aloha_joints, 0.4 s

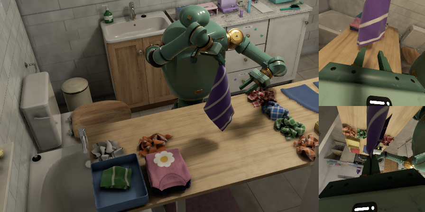R joints 125 14 -61 51 164 -129 164, 547 -34 471, -6 61 -79, -88 -41 -25, 2. L joints 55 44 -23 114 127 -82 -8, 503 120 246, 17 -91 -39, -98 -18 0, 36. Torso joints 239. Base. Camera 1736 -583 1243, -77 16 -62, 26 96 -7
[0.961, 0.760, -0.404, 1.985, 2.211, -1.434, -0.132, 0.33, 2.187, 0.236, -1.066, 0.894, 2.863, -2.256, 2.859, 0.02, 0.239, 0.000, 0.000, 0.000]

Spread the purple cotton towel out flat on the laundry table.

[0.977, 0.764, -0.405, 1.990, 2.216, -1.436, -0.119, 0.33, 2.158, 0.285, -1.075, 0.961, 2.876, -2.104, 3.015, 0.03, 0.234, 0.000, 0.000, 0.000]
